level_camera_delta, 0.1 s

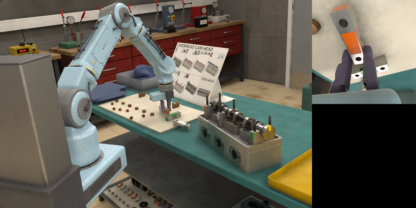R 10 493 1394, 0 100 0, 92 0 39, 18. Base. Camera 535, -3 32 95, 100 9 0

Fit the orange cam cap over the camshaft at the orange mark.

R501473499500500500482 B500500500
